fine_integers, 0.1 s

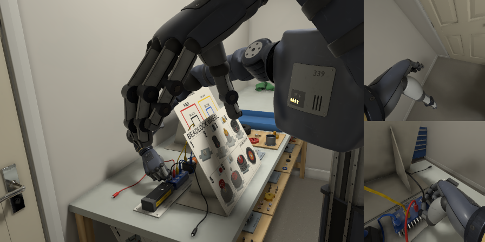R 314 -431 44, -52 21 -83, 33 94 4, 2, tips 19 34 106, 18 57 108, 7 45 62, -10 43 56, -22 42 51. L 574 236 503, 0 0 -100, -100 0 0, 96, tips 15 12 123, 21 -106 124, 4 -106 125, -13 -107 122, -28 -104 102. Camera 718 513 600, -42 -86 -31, -89 45 -4
31425,-43128,4362,-4140,-25250,-1767,180,1890,3420,10605,1844,5669,10791,678,4530,6227,-973,4311,5577,-2201,4212,5068,57441,23628,50270,22221,-22202,-8,9600,1509,1199,12309,2110,-10566,12424,399,-10619,12530,-1254,-10691,12154,-2815,-10438,10221

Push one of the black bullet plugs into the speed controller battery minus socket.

31573,-43156,3548,-4137,-25249,-1765,12,1990,5420,9405,2244,3869,9591,681,4494,6256,-983,4261,5580,-2166,4203,5046,57513,23618,50244,22233,-22185,-13,9600,1509,1199,12309,2110,-10566,12423,399,-10619,12530,-1255,-10690,12154,-2815,-10438,10221
